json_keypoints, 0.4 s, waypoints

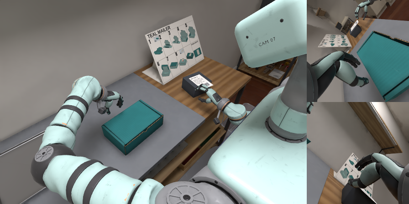R 383 -330 949, 85 -6 -53, 53 -5 85, 36, tips 13 15 104, 18 64 105, 4 64 105. L 558 41 987, 13 1 -99, -6 100 0, 44, tips 13 -12 105, 17 -68 106, 4 -68 105. Base. Camera 23 332 1575, 52 -51 -68, -70 -71 0
{"right": {"points": [281.3, -322.9, 1012.6, 367.9, -328.6, 925.1, 397.6, -331.5, 972.7], "thumb": [12.6, 14.8, 104.1], "index": [17.7, 63.6, 105.3], "middle": [3.6, 63.6, 105.1]}, "left": {"points": [542.3, 40.2, 1106.2, 556.3, 72.9, 987.3, 560.4, 9.4, 987.3], "thumb": [12.9, -11.6, 104.6], "index": [17.3, -67.8, 105.5], "middle": [3.5, -67.8, 104.9]}, "base": [0.0, 0.0, 0.000]}

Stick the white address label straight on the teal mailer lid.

{"right": {"points": [253.2, -371.6, 992.4, 348.1, -387.7, 915.3, 372.0, -391.6, 966.1], "thumb": [12.7, 14.7, 104.1], "index": [17.7, 63.7, 105.2], "middle": [3.6, 62.9, 105.4]}, "left": {"points": [542.9, 40.1, 1106.2, 556.6, 72.5, 987.2, 560.6, 9.3, 987.3], "thumb": [13.0, -11.5, 104.4], "index": [17.3, -68.0, 105.6], "middle": [3.5, -67.8, 105.3]}, "base": [0.7, 0.0, 0.000]}
